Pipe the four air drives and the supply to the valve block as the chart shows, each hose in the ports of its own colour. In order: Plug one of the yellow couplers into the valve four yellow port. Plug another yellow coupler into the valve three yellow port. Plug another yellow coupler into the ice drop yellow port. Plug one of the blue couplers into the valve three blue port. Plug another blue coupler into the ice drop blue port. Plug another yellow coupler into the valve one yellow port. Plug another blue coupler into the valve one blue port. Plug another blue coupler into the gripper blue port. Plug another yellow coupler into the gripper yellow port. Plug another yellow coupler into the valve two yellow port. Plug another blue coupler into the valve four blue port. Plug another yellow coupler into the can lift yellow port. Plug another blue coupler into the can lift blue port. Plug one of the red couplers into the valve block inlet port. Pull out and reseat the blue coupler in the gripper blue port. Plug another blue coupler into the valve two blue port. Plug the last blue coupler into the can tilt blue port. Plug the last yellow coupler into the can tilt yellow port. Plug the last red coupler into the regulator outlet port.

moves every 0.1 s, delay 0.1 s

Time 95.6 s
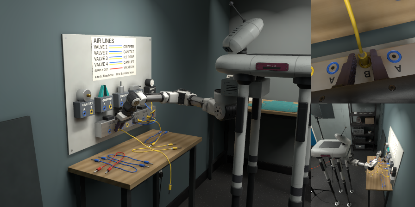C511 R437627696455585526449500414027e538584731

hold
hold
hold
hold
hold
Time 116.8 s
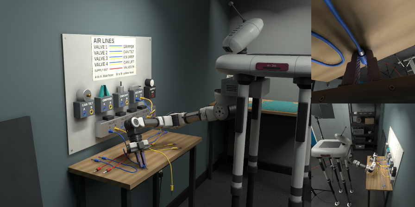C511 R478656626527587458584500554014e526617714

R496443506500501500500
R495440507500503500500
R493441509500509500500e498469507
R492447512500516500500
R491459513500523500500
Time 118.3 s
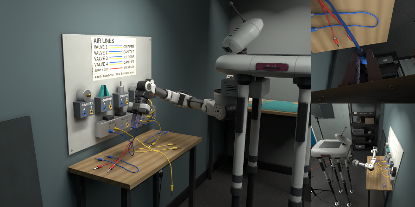C511 R466608642476587457587500451014e537587731

R489487512500531501500
R490487512500532501500e504474500
R490486512500532500500e501470496
R490486512500532500500e498468492
R489487512500532500500
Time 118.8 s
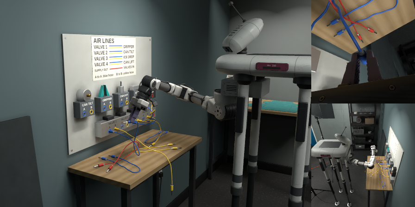C511 R461601648457587476549500413014e539575731

R489487512500532500500
R490486512500531500500
R490486513501531500500e492471483
R489487513501532500500
R486488514500532500500
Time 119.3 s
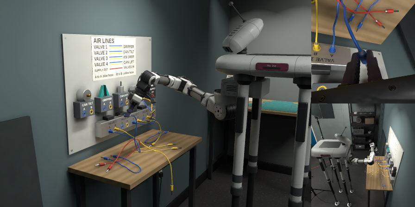C511 R456595654451587501497500400014e536562725

R482489516500530500500
R475494520500526500500e486489481
R471498521500520500500e487493483
R474502518500511500500e490499489
R481502513500504500500e494502495
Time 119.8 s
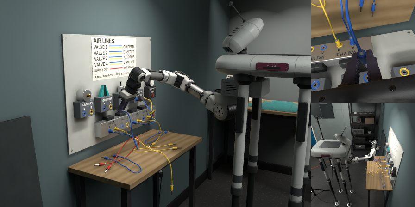C511 R445591662458587524451500413014e529554715

R490502506
hold
hold
R500500500
hold
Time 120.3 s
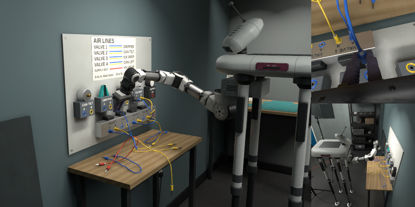C511 R440591666458587525448500414014e527555714

R497498503
R491496508
R486495511
R486498510
R488499507
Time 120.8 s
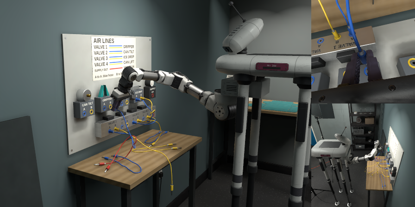C511 R436590669459587525448500414014e527555714

R491500505
R492500504
R492500505
R490500506
R489500507
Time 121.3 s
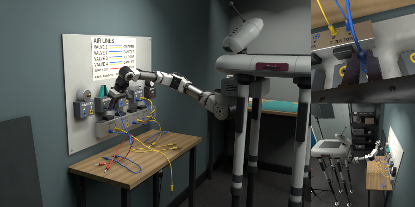C511 R432590672458587525448500414014e525557712

R490500506e497499496
hold
R497500502500500500500
hold
hold
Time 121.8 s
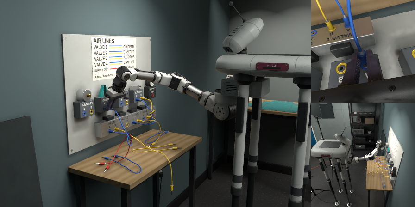C511 R429590673459588525448500414014e524557711

R495500503
R491500506
R488500508
R486501509
R489501507
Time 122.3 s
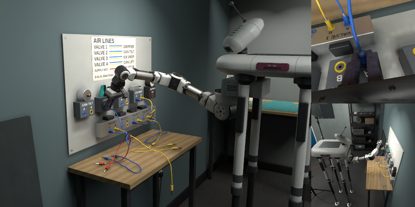C511 R427590674460588524448500414014e523557710

hold
hold
R497501502
R500501501500500502513
hold
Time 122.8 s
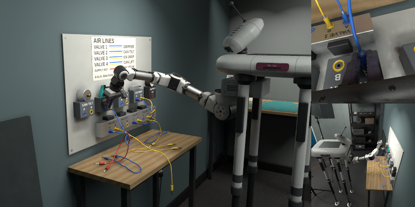C511 R426590675460588525448500414014e522558710

R501501501
R500501501501500500500
hold
R500499499
hold
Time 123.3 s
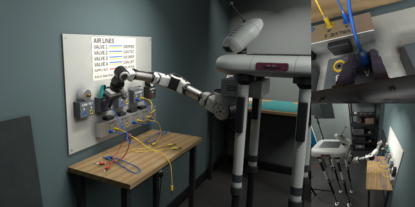C511 R426590675459588525448500414027e523558710

hold
hold
R504494497
R510487494
R522476487e510483501
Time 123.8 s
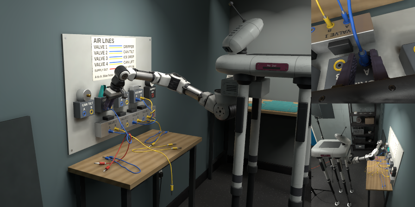C511 R427589674459588525448500414027e523557710

R533472481500499500500e514479503
R544475473499492499500e517483509
R550485469498484496500e519492516
R550497469498476494500
R546505471498471493500
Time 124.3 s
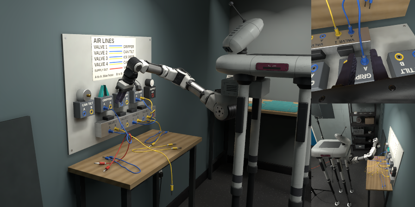C511 R446578662458589518461500408027e530550714

R543510472498468492500
R541511473499467491500e505517514
R541512473500467491500e502516510
R540512474501467491500e499516507
R538514475501467492500e496517504
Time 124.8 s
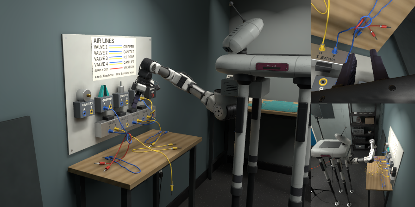C511 R467583649466594496515501401027e534557722

R535517478502466492500
R531523482503466493500
R528528485503467494500
R524532489504467495500
R521534492504467495500e493526501
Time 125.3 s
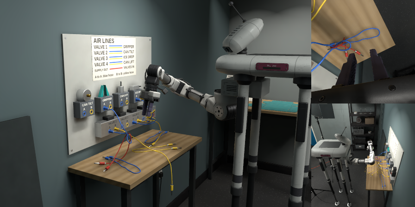C511 R483594639482597485566501425027e531567723

R519536494504467496500e494525500
R519536494505468496500e494524500
R520537493505467497500e493522497
R520536493505467498500e494517496
R519536494505467499500e498504498
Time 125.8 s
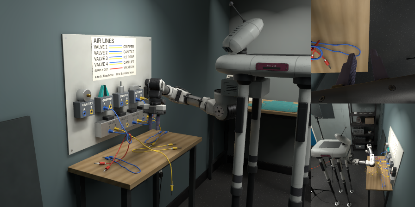C511 R493612636496599488596500473027e528579723

R519535494506468500500e497499497
R520536494506468500500e495505496
R521537494507468500500e491514493
R523543496510469502500e489512490
R527548497514472505500e484506482
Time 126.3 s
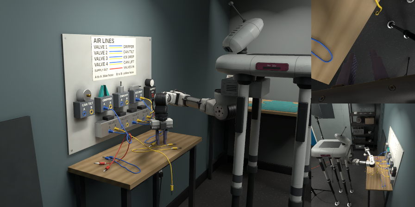C511 R503630633500600498596500528027e526583721

R531554499520479509500e476498473
R532556502523486512500e467484455
R530556505524492514500e461481438
R527553507524494515500e458481419
R523552510523495515500e462498412
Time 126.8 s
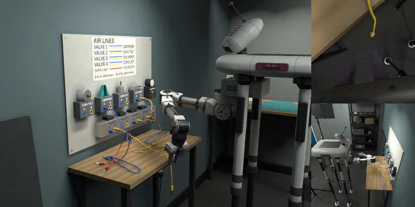C511 R518658634480593532584499555027e512580703

R519549511522494515500e470511406
R516547512521495514500e481531412
R514544511520495513500
R511535510515496510500e500533433
R508524507510497507500e503520451
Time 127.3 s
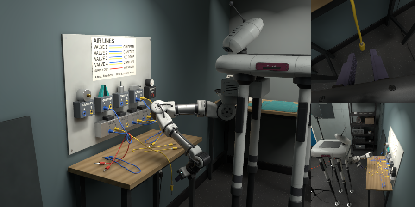C511 R527682639456567559579498561027e500590660

R503511503505499504500e502507474
hold
R500501500500500500500
hold
hold
R497504501499500501503
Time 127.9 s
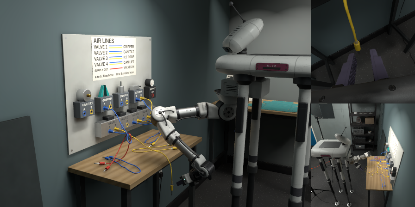C511 R528686640451561563578498563027e500595647

R493510503498500503506
R486519505496501505500
R482525507495501507507
R480523511495501506500
R483515514497500504500e500509521
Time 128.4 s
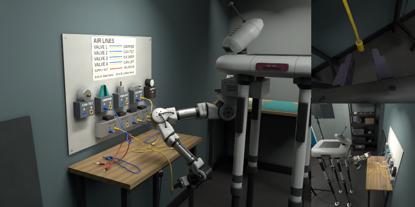C511 R523693642448560560578506562034e501598649

R486507514498500502500e499505529
R491503511e500505526
R494500506e500501516
hold
hold
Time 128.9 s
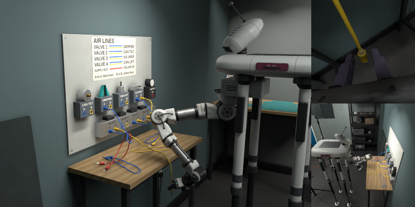C511 R517697648446560559578511561034e500601659

R500500500500500500466
hold
hold
hold
hold
hold
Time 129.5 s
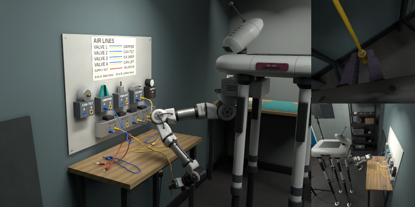C511 R516697648446560559578511562014e500601659

hold
hold
R502493497
R504484494499500499500
R507469489497499498500
R508458486495500496500
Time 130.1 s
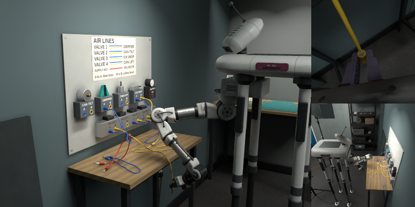C511 R518693646446561558578511562013e500599660

R507448483492501491500
R503444481488502485500e506440541
R497442482483503480500
R491443485480505478500
R485443490477506478500
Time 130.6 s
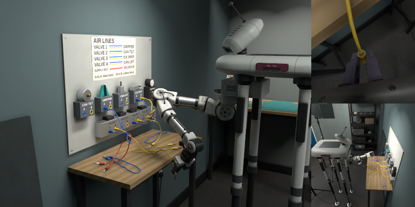C511 R519667637464582544581505558013e502575676

R480443495475508479500
R476443501474510482500
R474444506474514486500
R474449509477520490500
R476455511481526493500e538503536
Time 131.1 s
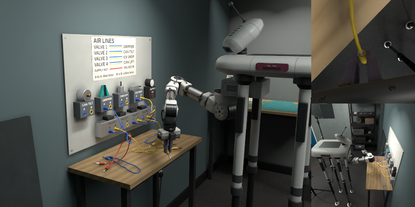C511 R509638637496600508591501542013e527562716

R478463512487530496500e529496523
R481468513491533499500e525492516
R482471513493533500500e523492514
R482472514493533501500e523490511
R483472514493533501500e522491510
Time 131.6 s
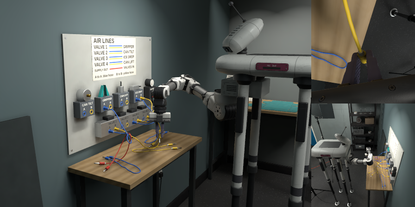C511 R499620643498599488600501490013e542560729

R483472513493533502500e517502511
R483471513493532503500e516503510
R483472513494532504500
R483472513495532505500e515493505
R483472513495533505500e511497504
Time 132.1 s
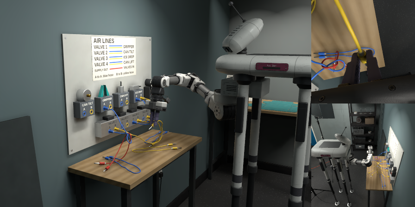C511 R491606650485597481579500438013e551558734

R481474514495533506500e509496502
R480476515496532506500e504498501
R478480514497532507500e500498499
R476484515497532508500e494503498
R473489516498532509500e494497496
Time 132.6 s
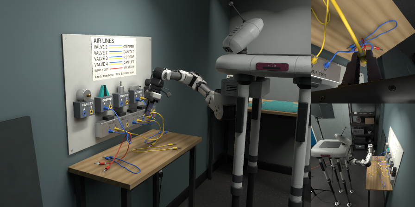C511 R481594657466593488533500406013e555557735

R471492517499532509500e489498494
R470494518500532509500e485497491
R469494518501532509500e479502489
R467495519502532509500e476500486
R464496521503531509500
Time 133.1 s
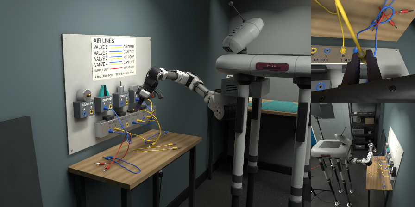C511 R466590666452587510479500402013e548557732

R461499523503525507500
R461503524502518505500
R468506520501509502500
R477505514501504501500
R489503507
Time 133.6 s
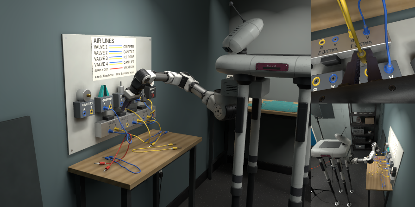C511 R448591676451582529448500414013e538556725

R496501502
hold
hold
R494497505e501496499
R487495510
R485496511
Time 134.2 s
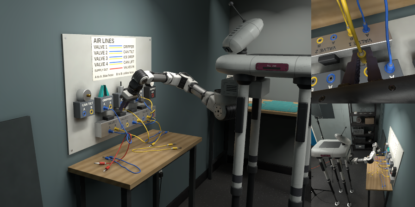C511 R446591678451582530448500415013e537557724

R487499509
R490500506
R492500504
R492500504
R491500505
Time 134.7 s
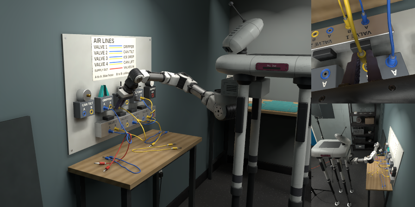C511 R440590682451582530448500415013e536557723

R490500507
R489500507
R492500505
hold
R498500502
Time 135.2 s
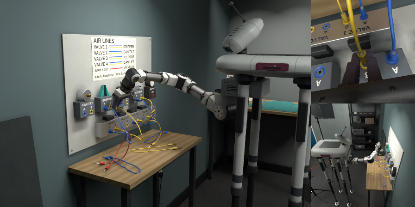C511 R436590685452582530448500415014e534558722

hold
hold
R495500504e500497499
R491500506
R488500508
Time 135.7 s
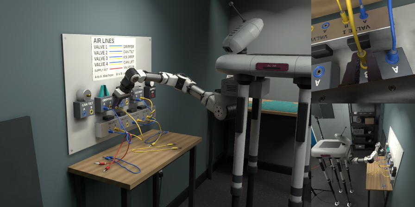C511 R435590685451582530448500415014e534558722

R487500509
R489501508501500502500
hold
hold
hold
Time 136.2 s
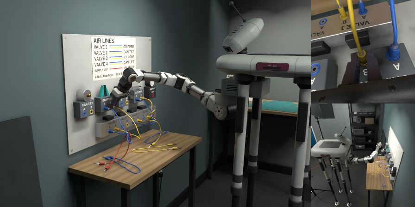C511 R432590687452582530448500414013e533558721

R494500504
R493500505
hold
hold
R497500503
R500501501501500502514
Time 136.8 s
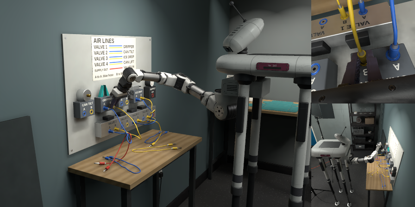C511 R432590687452583530448501414013e532559721

R501500500
hold
R501500501500500501500
hold
R500500500
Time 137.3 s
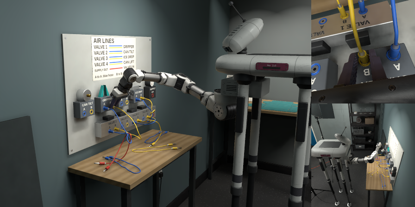C511 R432590687451582530448500414028e533559722

hold
hold
hold
hold
R504494498
R510487494
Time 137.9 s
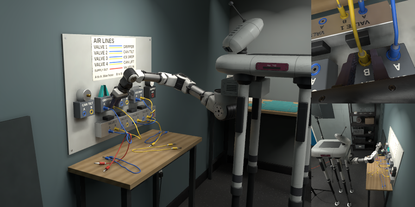C511 R432590687451582530448500414027e533559722

R520478488
R530473483500501500500e507493502
R540475484500503499500e509495505
R547484491498507498506e514495508
R554497504497512496500e521494513
